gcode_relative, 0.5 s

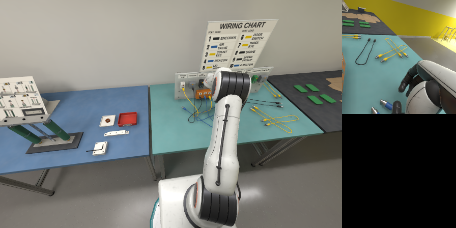R 650 -375 903, 27 -24 -93, -69 -73 -1, 13, tips 25 42 154, 25 91 156, 9 62 105, -14 57 94, -30 55 85. Base. Head -8 49. Camera 20 145 1594, 65 -9 -75, -14 -99 0

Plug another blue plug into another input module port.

G91 G1 X8.8 Y-10.4 Z-15.6 A0.0 B-0.1 C-1.8 S12.1
